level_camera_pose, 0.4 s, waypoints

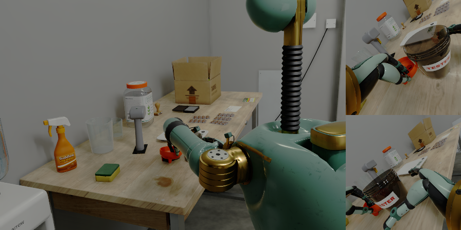R 76 522 1281, -98 17 7, 8 0 100, 81, tips 12 -31 89, 18 110 90, 3 110 91. L -21 521 1241, 13 97 21, 43 14 -89, 2, tips 13 -31 105, 18 -46 106, 4 -45 106. Camera 575, -2 28 96, 100 7 0
R519630570402517507508500600081t500500500i500500500m500500500 L495630560513597521543514411002t500500500i500500500m500500500

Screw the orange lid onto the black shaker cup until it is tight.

R530626569402518507507500600081 L492621556513597521543514411000t503474488i499514493m500510495
